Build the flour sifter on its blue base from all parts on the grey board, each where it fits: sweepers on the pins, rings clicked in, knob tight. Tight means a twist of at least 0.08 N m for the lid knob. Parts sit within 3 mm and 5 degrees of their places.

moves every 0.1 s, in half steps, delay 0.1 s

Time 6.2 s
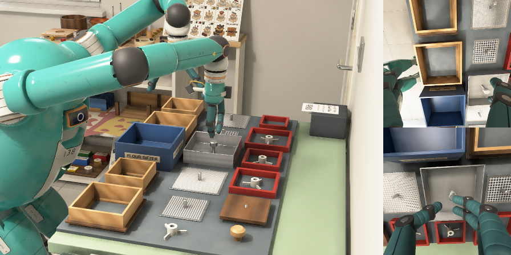C522 R516649610499600500525500597019t500482643i512518645m488518645e465589555 L490637652500600500594500466126t500589637i512412638m488412638e477579725

L500510508
hold
hold
hold
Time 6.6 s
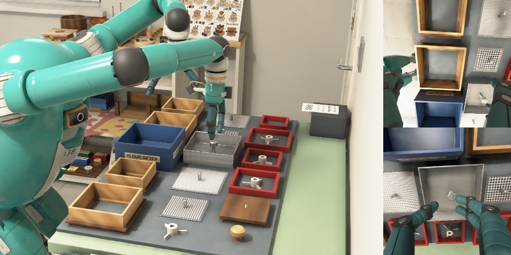C522 R517649610500600500525500597032t500475645i512524647m488524647e465589556 L490640654500600500597500475126t500589637i512412638m488412638e476580727

R500518508
R499536516
R498546514
R498540506
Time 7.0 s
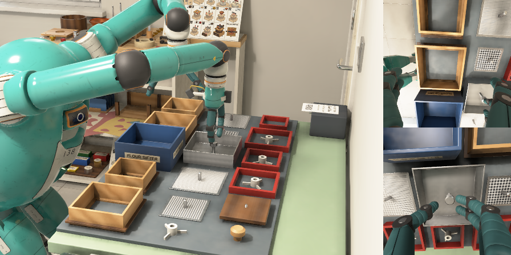C522 R517654612500600500525500597032t500475645i512524647m488524647e466591557 L490640654500600500597500475126t500589637i512412638m488412638e476580727

R500524500
R500508500501502498500
hold
R500500500500500500500
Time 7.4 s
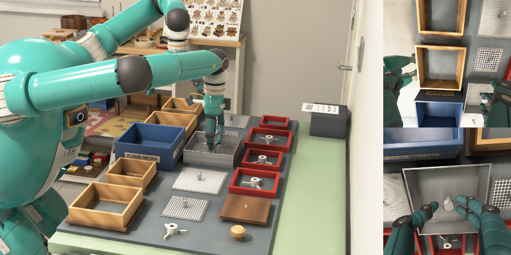C522 R516658613500600500526500597032t500475645i512524647m488524647e467594556 L490640654500600500597500475126t500589637i512412638m488412638e476580727

hold
R500500500
Rt500504500i500496500m500496500
Rt500505500i500495500m500495500
Rt500505500i500495500m500495500
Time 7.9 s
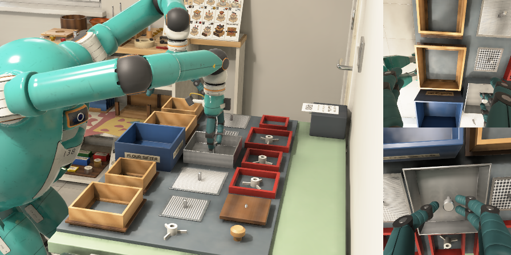C522 R516658613500600500525500597028t500477645i512522647m488522647e467594556 L490640654500600500597500475126t500589637i512412638m488412638e476580727

Rt500505500i500495500m500495500
Rt500505500i500495500m500495500
Rt500505500i500495500m500495500
Rt500505500i500495500m500499500
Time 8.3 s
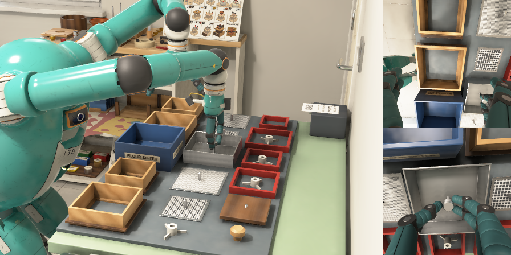C522 R517658613500600500525500597016t500483645i512516647m488517647e467594556 L490640654500600500597500475126t500589637i512412638m488412638e476580727

Rt500501499i500499499m500498499
Rt500509496i500493497m500492497
Rt500517492i500486494m500485494
R500496500t500523489i500482493m500481492
R500478500
R500458500
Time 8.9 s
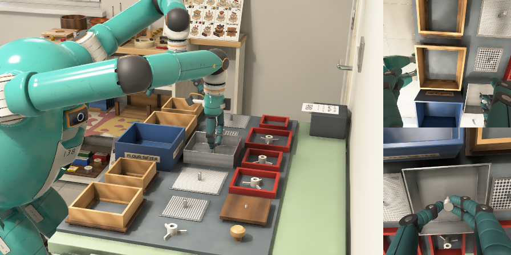C522 R517658613500600500525500597011t500486645i512513646m488515646e467594556 L490640654500600500597500475126t500589637i512412638m488412638e476580727

R498440499
R496428501e488462505
R491412502e485452508
R482406499e482450503
